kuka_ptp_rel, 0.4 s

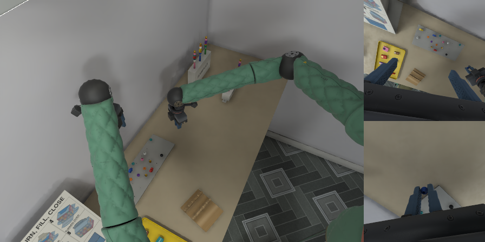R joints 60 60 -76 90 74 -77 -18, 790 -483 102, 1 0 -100, -75 66 0, 15. L joints 71 0 -51 70 56 -116 55, 888 -150 421, 0 0 -100, 0 -100 0, 110. Torso joints 834. Base. Camera 501 206 1123, 22 -56 -80, -94 -33 -2

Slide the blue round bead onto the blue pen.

R: PTP_REL {A1 -0.98, A2 7.88, A3 0.70, A4 2.40, A5 2.64, A6 1.36, A7 -11.04}
R: GRIP(12.0)
L: PTP_REL {A1 -0.01, A2 0.04, A3 0.02, A4 -0.08, A5 0.01, A6 0.05, A7 -0.10}
